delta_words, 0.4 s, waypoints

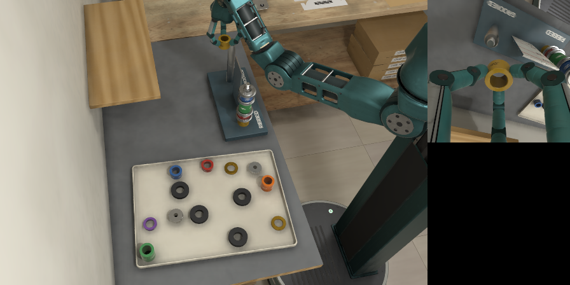R 48 873 993, -1 100 -1, 8 -1 -100, 34, tips 0 -26 152, 22 13 152, -21 12 152. Base. Camera 1124, 1 83 56, 100 -2 0

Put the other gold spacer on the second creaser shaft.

R right 11 up 9 away 19 cw 4 close 15t500508497i491494496m509492496 B500500500
